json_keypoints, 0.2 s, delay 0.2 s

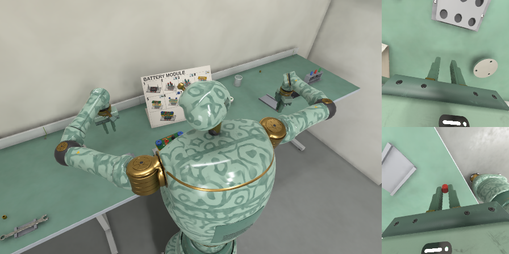R 381 -626 95, 1 0 -100, -97 25 -1, 15. L 530 321 142, 0 0 -100, -12 99 0, 25. Base. Camera -353 273 966, 65 -29 -71, -39 -92 2
{"right": {"points": [380.6, -625.2, 215.5, 398.5, -630.1, 95.6, 364.5, -621.2, 95.4]}, "left": {"points": [530.6, 320.6, 261.7, 527.7, 343.2, 141.8, 533.0, 298.5, 141.7]}, "base": [0.0, 0.0, 0.000]}

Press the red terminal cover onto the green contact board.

{"right": {"points": [383.5, -556.5, 257.0, 396.8, -560.0, 137.1, 370.7, -554.2, 137.0]}}
